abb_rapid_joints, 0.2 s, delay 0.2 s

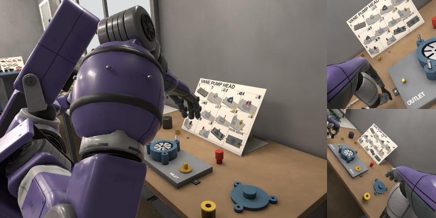R joints 151 86 -61 122 -66 101 -158, 331 -299 324, 0 -1 -100, 91 42 -1, 96, tips 16 -32 111, 21 125 112, 4 125 113, -13 126 109. L joints 85 77 -42 130 62 -82 54, 471 290 109, 0 -1 -100, -100 -9 0, 6, tips 15 -32 124, 16 -61 125, 6 -45 63, -10 -42 56. Torso joints 355. Base. Camera 104 -717 517, 44 85 -30, 87 -48 -7
T_ROB_R: MoveAbsJ [150.8,85.5,-61.2,122.3,-65.8,101.0,-158.4], vmax, fine, tool0;
T_ROB_R: g_MoveTo 96.0;
T_ROB_R: Set_thumb [15.5,-32.0,111.2];
T_ROB_R: Set_index [21.2,125.0,111.8];
T_ROB_R: Set_middle [3.6,125.0,112.6];
T_ROB_R: Set_ring [-12.7,126.0,108.6];
T_ROB_L: MoveAbsJ [85.0,76.8,-42.0,130.0,62.1,-82.0,53.6], vmax, fine, tool0;
T_ROB_L: g_MoveTo 5.7;
T_ROB_L: Set_thumb [15.3,-32.0,123.6];
T_ROB_L: Set_index [16.1,-60.7,125.4];
T_ROB_L: Set_middle [6.3,-44.7,63.5];
T_ROB_L: Set_ring [-10.0,-42.4,55.8];
Set_torso [355.4];
Set_base [0.0,0.0,0.0];

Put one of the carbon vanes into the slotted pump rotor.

T_ROB_R: MoveAbsJ [150.9,85.6,-61.1,122.2,-65.8,101.0,-158.4], vmax, fine, tool0;
T_ROB_R: Set_thumb [15.5,-31.9,111.2];
T_ROB_R: Set_index [21.2,125.4,111.0];
T_ROB_R: Set_middle [3.6,125.9,113.0];
T_ROB_L: MoveAbsJ [94.6,52.0,-48.0,125.0,52.3,-99.7,60.4], vmax, fine, tool0;
T_ROB_L: g_MoveTo 0.0;
T_ROB_L: Set_thumb [16.9,-45.3,119.5];
T_ROB_L: Set_index [17.9,-47.4,121.1];
T_ROB_L: Set_middle [6.3,-44.8,63.2];
T_ROB_L: Set_ring [-10.0,-42.6,55.5];
